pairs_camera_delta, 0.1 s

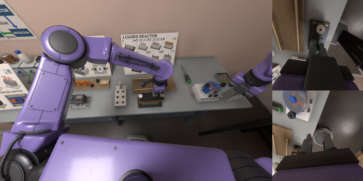R 454 24 468, -1 52 85, 57 70 -42, 38. L 117 18 575, 0 52 85, 7 85 -52, 13. Base. Head 5 59. Camera 620, 0 -52 -85

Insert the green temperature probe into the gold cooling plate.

R: position x=+0 y=+0 z=+0 | L: position x=+0 y=+6 z=+10 rotation rx=+0.1 ry=+0.0 rz=+0.0 grip=-4 | base forward=+0 left=+0 turn_left=+0.0
